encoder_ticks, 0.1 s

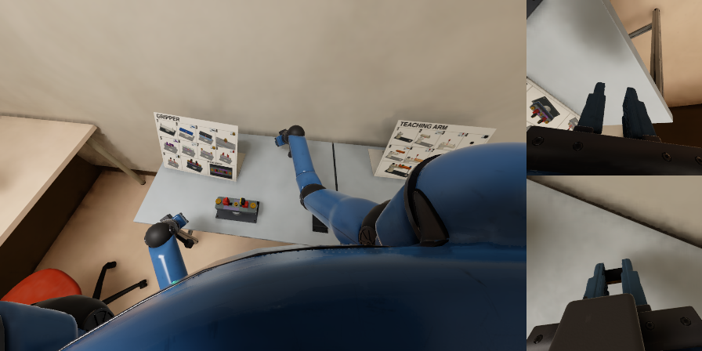R joints 10 26 66 12 -60 -24, 705 -284 72, 55 9 -83, 18 -98 1, 21. L joints 10 -24 129 0 -77 15, 382 270 96, 46 8 -89, -40 91 -13, 26. Torso joints 732. Base. Head -16 60. Camera 94 -18 841, 48 -13 -87, -27 -96 0
2162,2342,2797,2189,1368,1777,21,2164,1776,3512,2049,1171,2224,26,732,0,0,2048,1870,2733

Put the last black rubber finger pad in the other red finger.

2140,2301,2928,2186,1261,1769,0,2165,1776,3512,2050,1171,2223,25,732,0,0,2048,1870,2733
